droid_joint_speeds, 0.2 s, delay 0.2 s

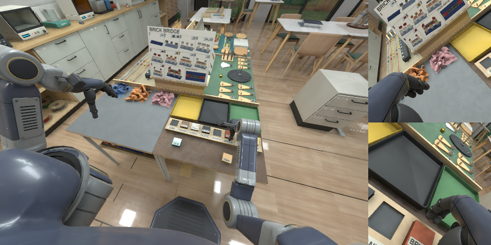R joints -27 24 23 90 -13 -75 3, 558 -134 58, 1 -1 -100, 100 -2 1, 68, tips 16 4 124, 24 87 125, 6 88 125, -10 40 66, -21 39 59. L joints -95 -67 142 113 74 -108 8, 367 410 318, 0 0 -100, -100 0 0, 96, tips 15 12 123, 21 -106 124, 4 -106 125, -13 -107 122, -28 -104 102. Torso joints 533. Base. Head 15 51. Camera 107 22 648, 60 16 -78, 26 -97 0

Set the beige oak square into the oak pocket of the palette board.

[-0.24, -0.51, -0.04, 0.61, -0.04, -0.19, 0.42, 0.31, 0.000, 0.000, 0.000, 0.000, 0.000, 0.000, 0.000, 0.000, 0.000, 0.000, 0.000, 0.000, 0.000, 0.000, 0.000, 0.00, 0.00, 0.00, 0.00, 0.00, 0.00, 0.00, 0.00, 0.000, 0.000, 0.000, 0.000, 0.000, 0.000, 0.000, 0.000, 0.000, 0.000, 0.000, 0.000, 0.000, 0.000, 0.000, 0.000, 0.000, 0.000, 0.00, 0.00, 0.00]
